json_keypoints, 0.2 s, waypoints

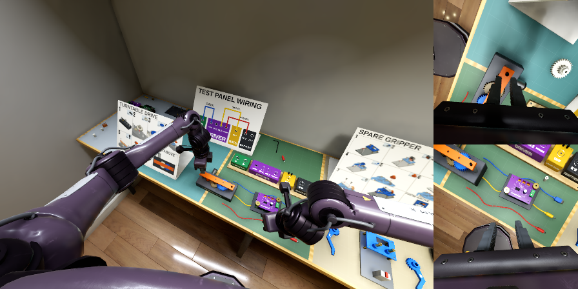R 368 -123 184, 35 12 -93, 32 -95 0, 34. L 558 170 109, 0 0 -100, 99 13 0, 15. Base. Camera 134 16 783, 65 14 -75, 20 -98 0
{"right": {"points": [326.1, -137.1, 295.5, 359.7, -97.7, 184.0, 377.1, -148.4, 184.2]}, "left": {"points": [558.0, 170.6, 229.3, 575.2, 172.6, 109.3, 540.7, 168.1, 109.3]}, "base": [0.0, 0.0, 0.000]}

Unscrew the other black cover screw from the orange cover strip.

{"right": {"points": [326.1, -137.3, 295.3, 359.7, -98.0, 183.8, 377.0, -148.6, 184.0]}, "left": {"points": [554.6, 156.0, 238.4, 570.7, 150.1, 118.4, 537.8, 161.5, 118.4]}, "base": [0.0, 0.1, 0.000]}
